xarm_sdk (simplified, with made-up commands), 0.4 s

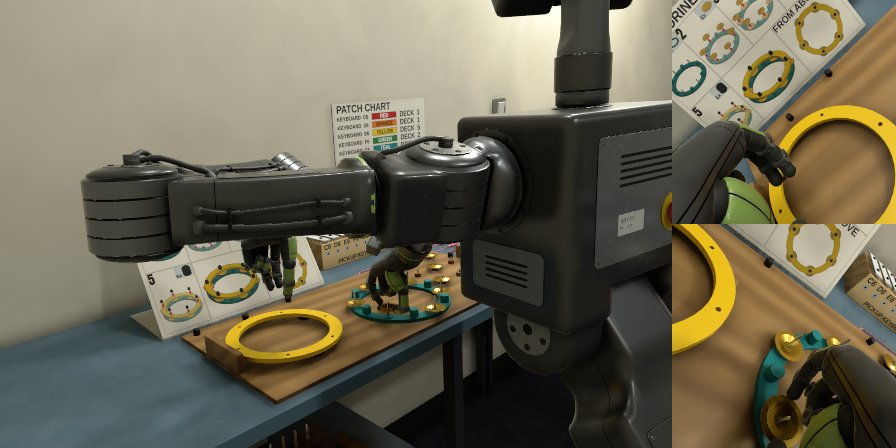R 407 39 32, 1 -1 -100, 100 2 1, 23, tips 17 20 107, 17 73 108, 6 43 68, -10 41 60, -22 40 54. L 402 268 141, 0 0 -100, -100 0 0, 37, tips 15 -21 124, 24 -73 125, 7 -73 125, -10 -40 66, -21 -39 60. Base. Camera -398 610 439, 84 -49 -22, -51 -86 -7
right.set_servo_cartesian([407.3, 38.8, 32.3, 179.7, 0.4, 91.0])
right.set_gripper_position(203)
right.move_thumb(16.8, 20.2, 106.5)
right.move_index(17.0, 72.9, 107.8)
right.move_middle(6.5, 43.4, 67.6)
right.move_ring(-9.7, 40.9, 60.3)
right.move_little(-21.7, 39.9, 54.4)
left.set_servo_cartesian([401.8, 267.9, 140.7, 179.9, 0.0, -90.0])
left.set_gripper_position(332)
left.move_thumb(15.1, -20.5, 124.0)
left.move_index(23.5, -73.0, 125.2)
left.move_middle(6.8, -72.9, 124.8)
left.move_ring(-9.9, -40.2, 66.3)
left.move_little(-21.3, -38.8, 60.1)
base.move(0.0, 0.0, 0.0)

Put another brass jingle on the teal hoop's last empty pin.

right.set_servo_cartesian([406.5, 39.0, 18.0, 179.7, 0.4, 91.0])
right.set_gripper_position(73)
right.move_thumb(17.1, 24.2, 105.5)
right.move_index(17.6, 68.4, 106.5)
right.move_middle(6.5, 43.4, 67.5)
right.move_ring(-9.7, 41.0, 60.2)
right.move_little(-21.3, 40.1, 55.2)
left.set_servo_cartesian([401.8, 268.0, 140.7, 179.9, 0.0, -90.0])
left.set_gripper_position(333)
left.move_thumb(15.2, -20.2, 124.0)
left.move_index(23.3, -73.1, 124.9)
left.move_middle(6.8, -73.0, 124.8)
left.move_little(-21.1, -38.8, 60.2)
base.move(-0.2, 0.0, 0.0)
